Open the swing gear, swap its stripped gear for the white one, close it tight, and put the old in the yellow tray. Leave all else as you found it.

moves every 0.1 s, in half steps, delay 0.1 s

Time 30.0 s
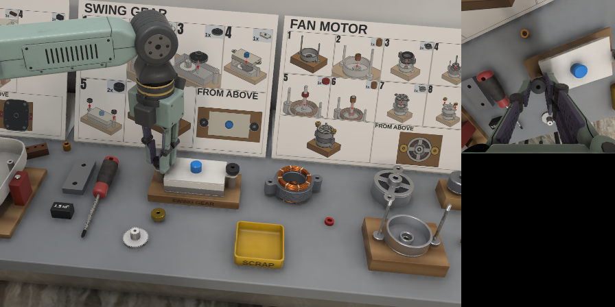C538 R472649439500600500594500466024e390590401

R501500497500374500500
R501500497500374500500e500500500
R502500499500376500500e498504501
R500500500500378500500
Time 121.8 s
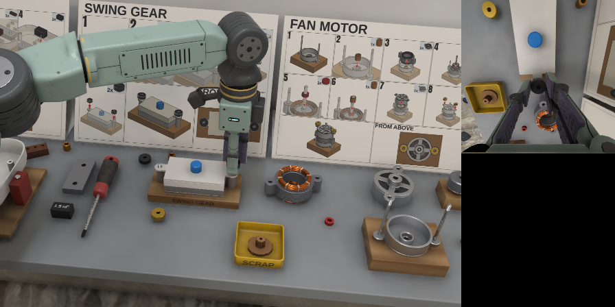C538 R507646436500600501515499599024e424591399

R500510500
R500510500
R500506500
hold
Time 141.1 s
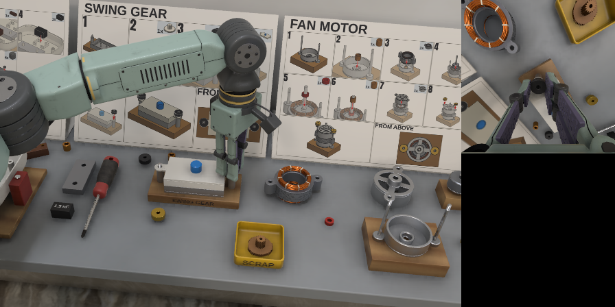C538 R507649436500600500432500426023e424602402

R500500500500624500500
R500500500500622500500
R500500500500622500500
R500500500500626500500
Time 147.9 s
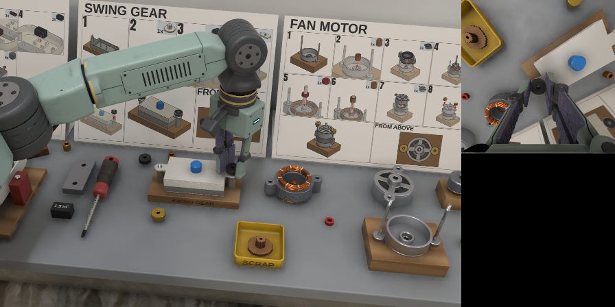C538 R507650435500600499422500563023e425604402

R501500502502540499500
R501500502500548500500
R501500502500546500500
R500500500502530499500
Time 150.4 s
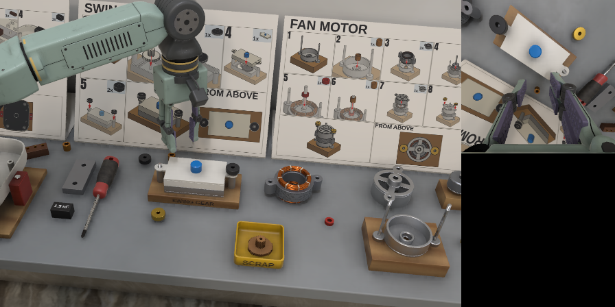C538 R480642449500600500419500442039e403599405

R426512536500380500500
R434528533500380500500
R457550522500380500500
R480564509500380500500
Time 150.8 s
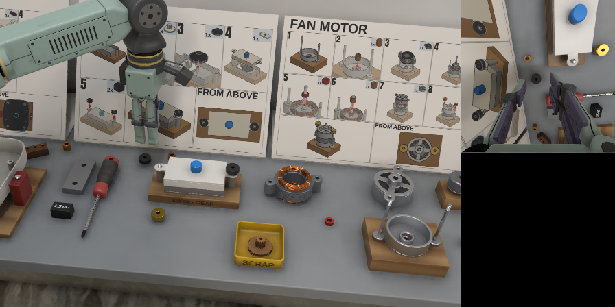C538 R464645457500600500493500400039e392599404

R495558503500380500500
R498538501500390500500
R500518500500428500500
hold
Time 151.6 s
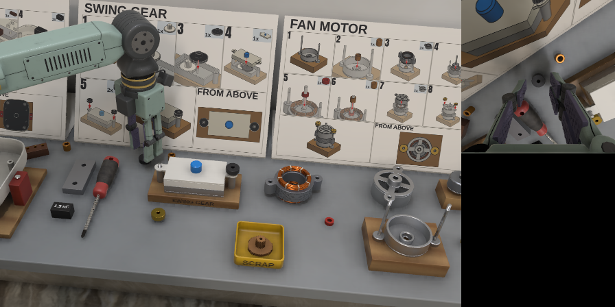C538 R462657458500600500579500438039e389602405

R500528500
R500524500
R500516500
R500510500
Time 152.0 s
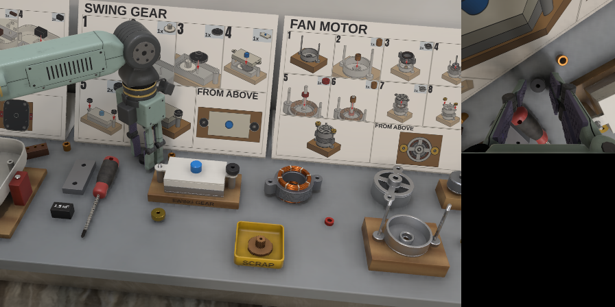C538 R462663458500600500578500438040e388604405

hold
hold
R500500500500500500479
hold
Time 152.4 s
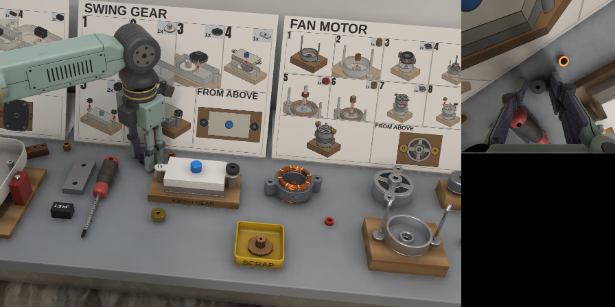C538 R462663458500600500578500438040e388605405

hold
hold
hold
hold
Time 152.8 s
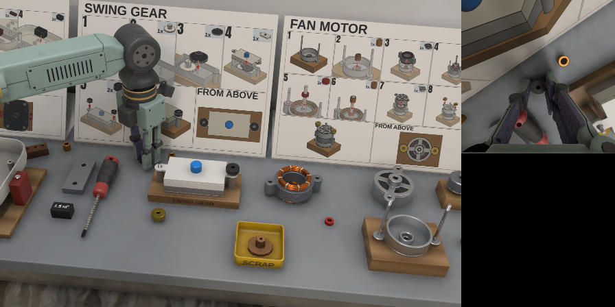C538 R462663458500600500578500438024e388605405

hold
hold
R500488500
R500474500500492500500
R500456500500454500500
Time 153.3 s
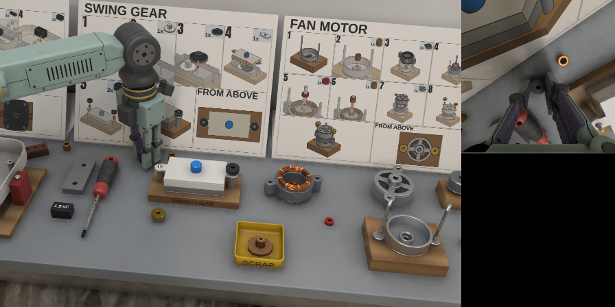C538 R462662458500600500579500438024e388605405

R500444500500412500500
R505430493500390500500
R511426480500386500500
R522446458498386501500
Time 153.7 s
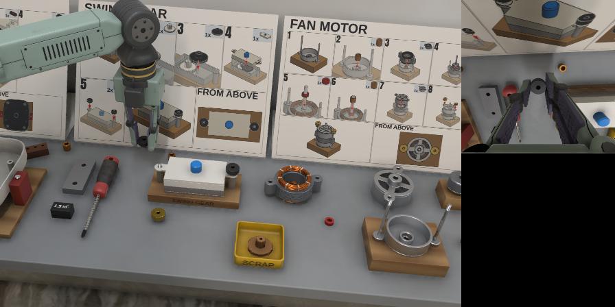C538 R462649457500600500600500497024e389597404

R533474437498386501500
R539494427500384500500
R536502431500386500500
R527512450499384498500e501484495
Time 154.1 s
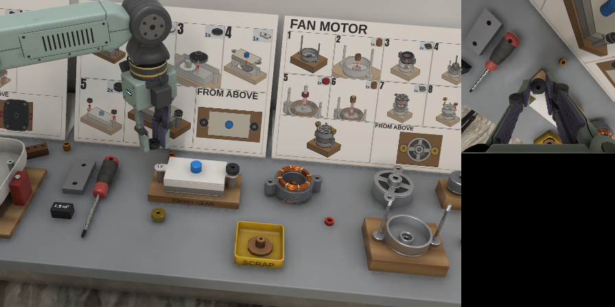C538 R469644444500600501570500571024e390589401

R516518472497392499500e501488495
R506514490497432499500e501494497
R502504496
R500500500500496500500
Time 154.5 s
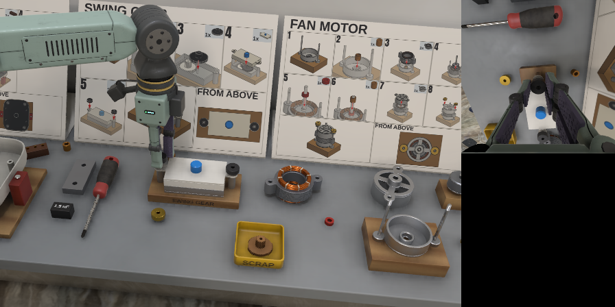C538 R472647438500600500516500599024e391585400

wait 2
R500504500
R500508500
R500510500
R500508500502498499500
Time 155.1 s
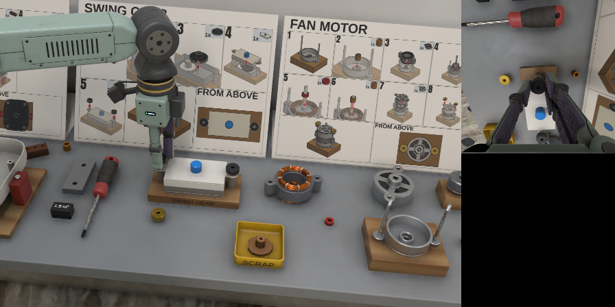C538 R472647438500600500515500599024e391586400

R500506500
hold
R500502500
hold
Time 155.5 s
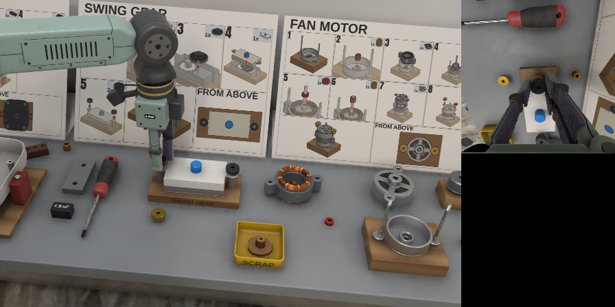C538 R472648438500600500514500599024e390586400

R500502500500510500490
R500502500500550500500
R500502500500596500500
R502502499500618500500
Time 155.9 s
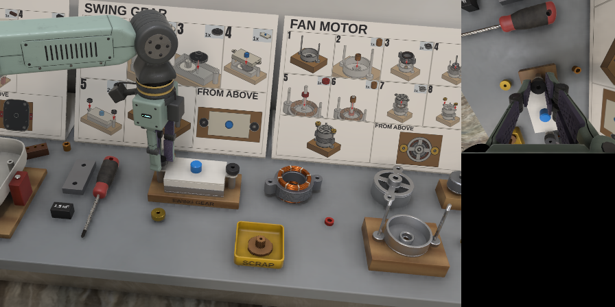C538 R472648438500600500537500593024e390587400

R502502499500624500500
R502502499500624500500
R500502500500624500500
R502502499500622500500
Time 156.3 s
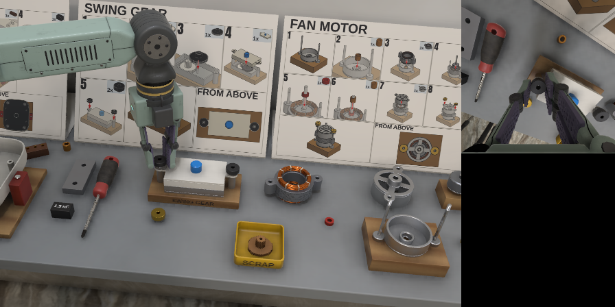C538 R472648439500600500596500529024e389592402

R502502499500624500500
R502502499500622500500
R502502499500622500500
R500502500500626500500
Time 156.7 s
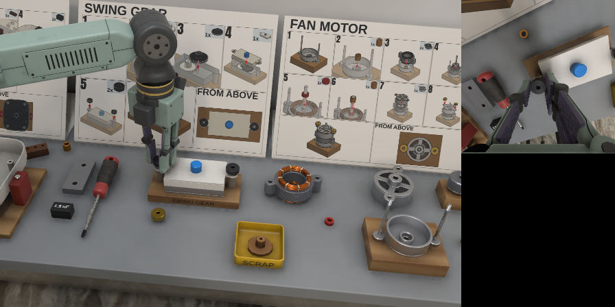C538 R472649439500600500582500443024e389596403

R500502500500624500500
R500502500501626502500
R500502500500626500500
R500502500500622500500
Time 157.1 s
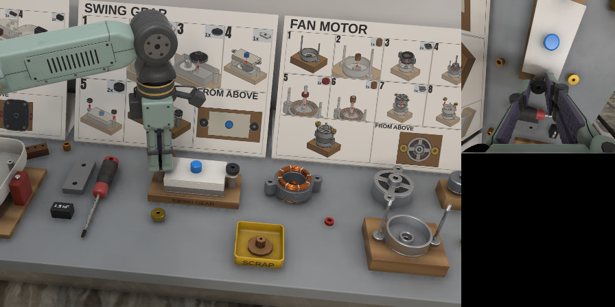C538 R472649439500600500507500400024e389600404

R500502500500624500500
R500502500500626500500
R500502500500622500500
R500502500500622500500
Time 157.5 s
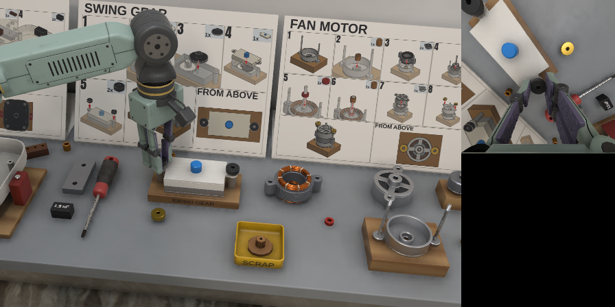C538 R472649438500600500426500433024e390602405

R500500500500622500500
R500500500500622500500
R500500500500624500500e496494498
R500500500500624500500
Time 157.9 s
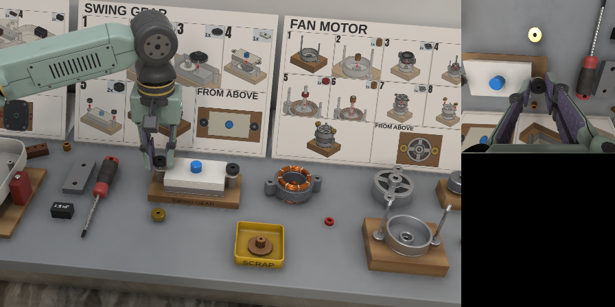C538 R472649438500600500401500515024e390605405

R500500500500616500514
R500500500500572500510
R500500500500522500500
R500500500500456500500
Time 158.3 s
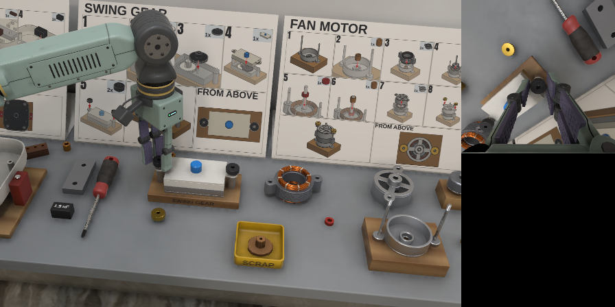C538 R472649438500600500431500573032e390604405

R500500500500406500500
R500500500500382500500
R500500500502376499500
R500500500500374500500
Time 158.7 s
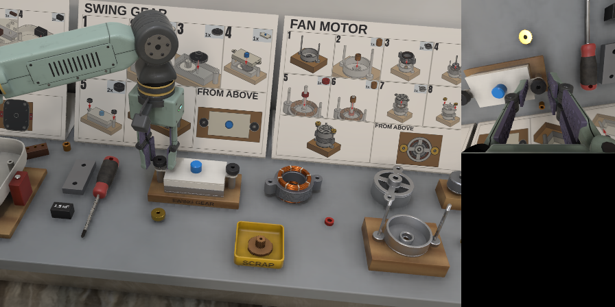C538 R472649438500600500401500515034e390603405

R500500500500376500500
R501500502500376500500
R500500500500378500500
R500500500500378500500
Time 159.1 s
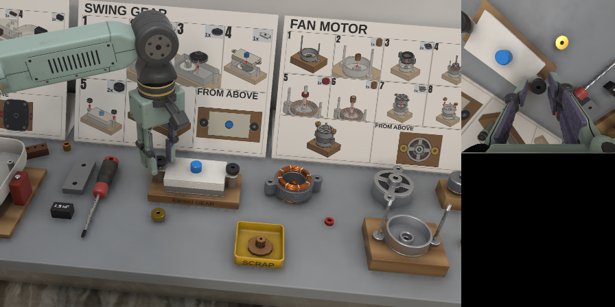C538 R472649438500600500426500432034e390599404

R498500501502376499500
R500500500502376499500
R500500500500378500500
R500500500499378498500
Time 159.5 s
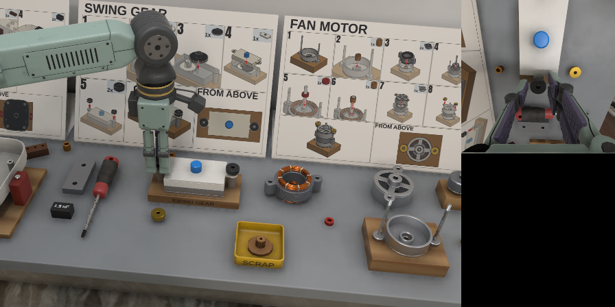C538 R472649438500600500507500400034e389596403

R500500500499378498500
R500500500500378500500
R502498499500376500500
R500500500500378500500e501484495
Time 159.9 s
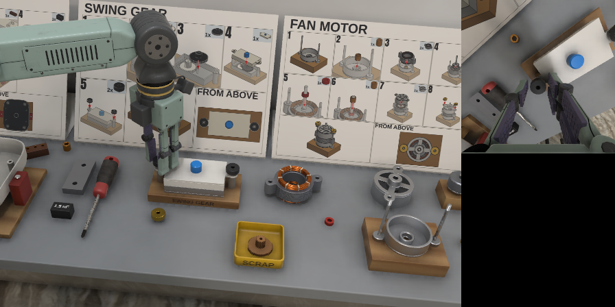C538 R472649439500600500583500444034e389591402

R498500501500378500500e500498500
R500500500500380500500
R500500500500380500500e501504502
R500500500500376500500e501506502
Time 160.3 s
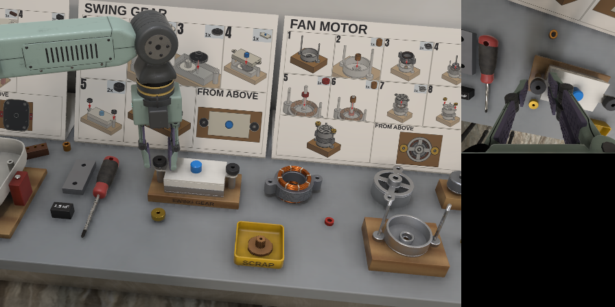C538 R472649439500600500596500529034e390589401

R500500500500376500500
R500500500500374500500e500500500
R502498499500386500481
R500502500499424498500e498502501
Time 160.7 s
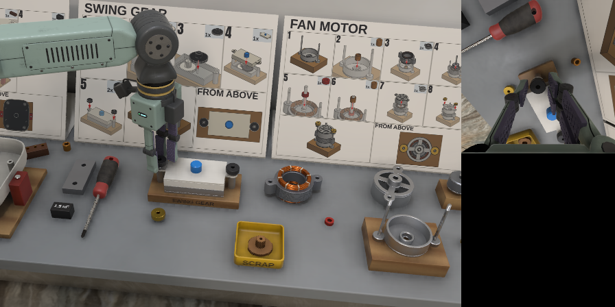C538 R472649438500600500538500593034e390589401

R500500500500470500500
hold
R500500500500500500500
hold
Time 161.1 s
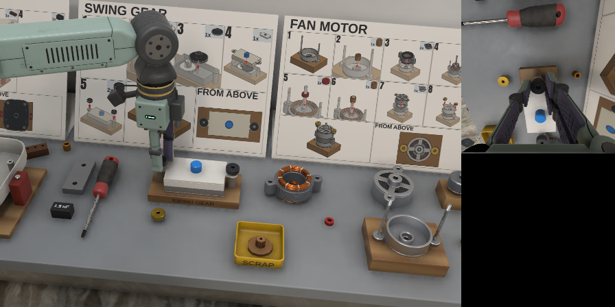C538 R472649438500600500515500599024e390589401

hold
R500500500500550500500
R500500500500600500500
R500500500500622500500
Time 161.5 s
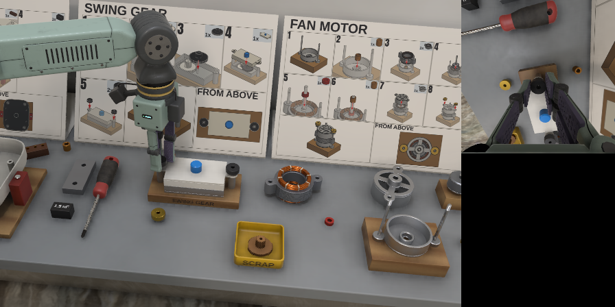C538 R472649438500600500538500592023e390590401

R500500500500622500500
R500500500500624500500
R500500500500624500500
R500500500500624500500
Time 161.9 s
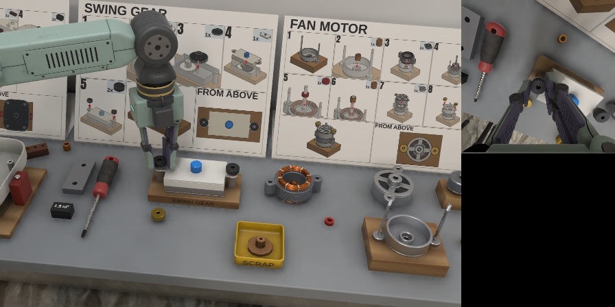C538 R472649438500600500596500528023e389594403

R500500500500624500500
R500500500500626500500
R500500500500622500500
R502500499500620500500
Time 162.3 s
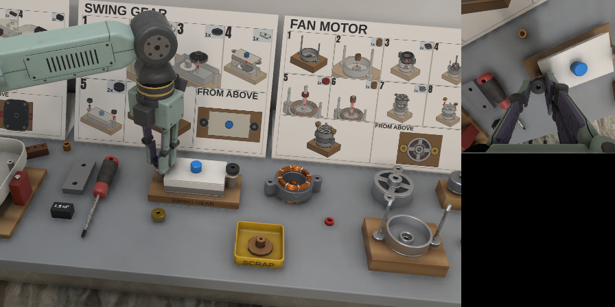C538 R472649438500600500582500443023e389598404

R502500499500626500500
R502500499500626500500e503522505
R500500500500622500500
R500500500500622500500
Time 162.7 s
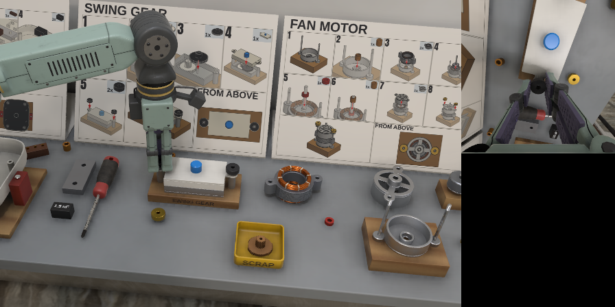C538 R472649439500600500506500400023e389602405

R500500500500622500500
R502500499500626500500
R502500499500622500500
R500500500500622500500
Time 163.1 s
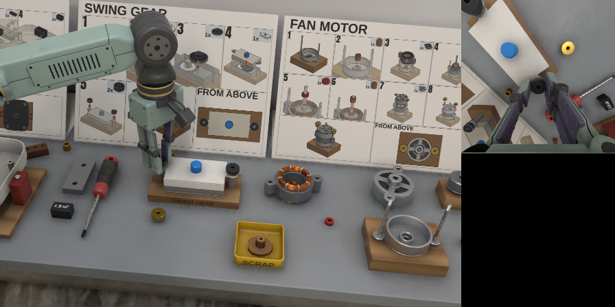C538 R472649439500600500426500433023e390604405

R500500500500624500500e499488498
R500500500500626500500
R500500500500624500500
R500500500500622500500
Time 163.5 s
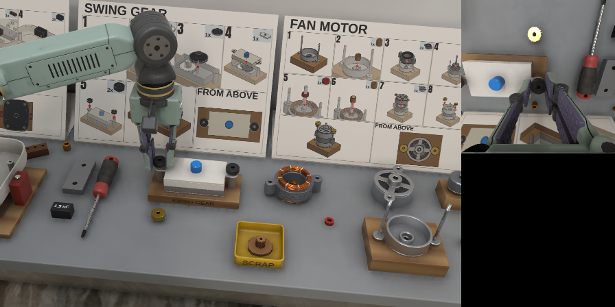C538 R472649439500600500401500517023e389604405

R500500500500614500515
R500500500500574500510
R500500500500522500500
R500500500500456500500
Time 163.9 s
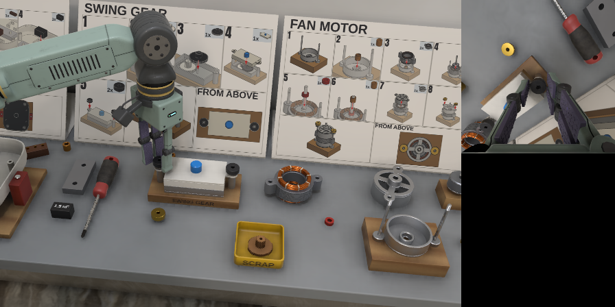C538 R472649438500600500432500573033e390605405

R500500500500404500500
R500498500500380500500
R500500500500376500500
R500500500500376500500
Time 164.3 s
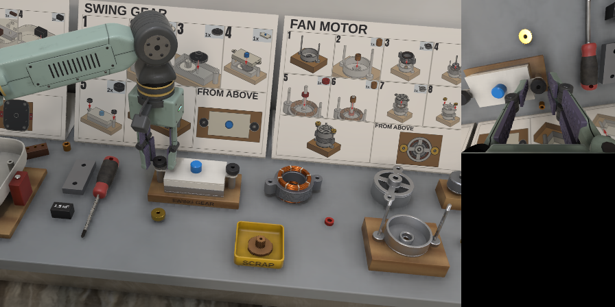C538 R472649438500600500401500516034e390604405

R498500501500376500500
R500498500500376500500
R500500500500378500500
R500500500500378500500
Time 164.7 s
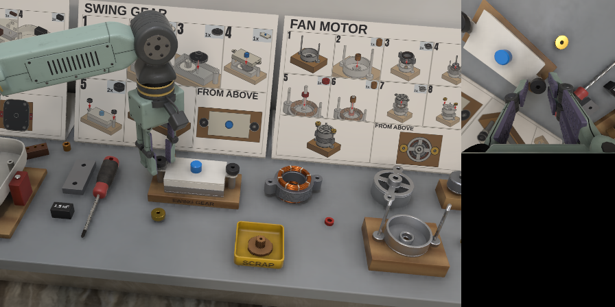C538 R472649438500600500426500432034e389601404

R500500500500378500500
R500500500500378500500
R500500500500376500500
R500500500500374500500
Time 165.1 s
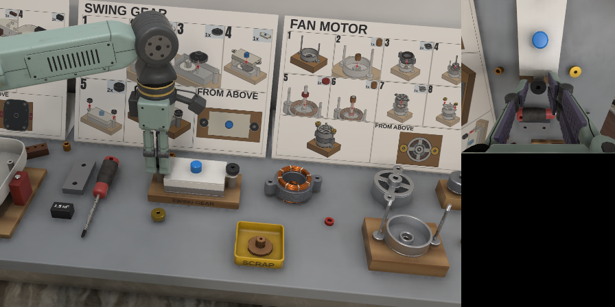C538 R472649439500600500505500400034e389597404

R500500500500374500500
R500498500502380499500
R500500500502378499500
R500500500500378500500
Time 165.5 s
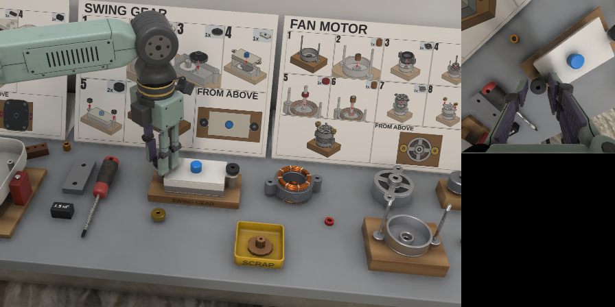C538 R472649439500600500581500442034e389593402

R500500500500374500500
R500498500500376500500e501486495
R499500498500376500500e498506501
R500500500499378498500
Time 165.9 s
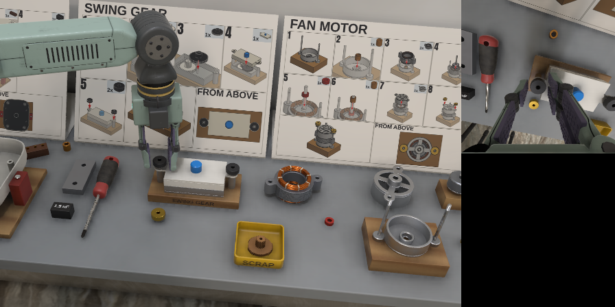C538 R472649438500600500596500527034e390589401

R500500500500374500500e499496498
R500500500500378500500e499506503
R502500499500384500481
R500502500500426500500
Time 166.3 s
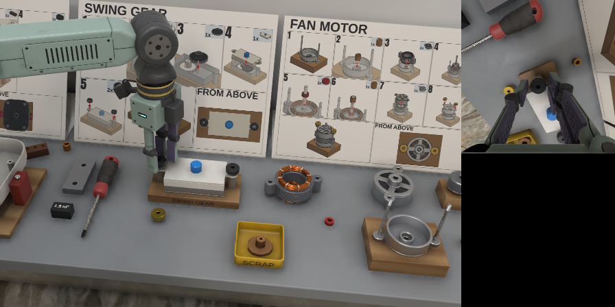C538 R472649438500600500539500592034e390589401

R500500500500468500500
hold
hold
R500500500500500500500
